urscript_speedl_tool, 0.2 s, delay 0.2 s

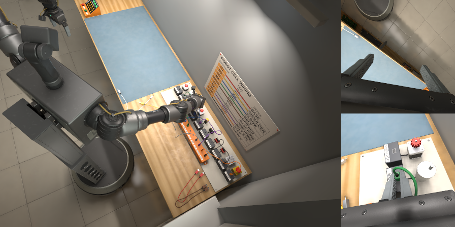R 257 1291 792, -31 73 60, 89 0 45, 11. L -547 919 981, 0 100 0, -81 0 59, 110. Base. Camera 1360, 10 89 44, 99 -11 0

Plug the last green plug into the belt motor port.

speedl(in_tool([0.000, 0.000, 0.000, 0.01, 0.01, 0.00]), a=5) # right
rq_move(200) # right
speedl(in_tool([0.000, 0.000, 0.000, 0.00, 0.00, 0.00]), a=5) # left
rq_move(0) # left
set_base([0.000, 0.000, 0.00])
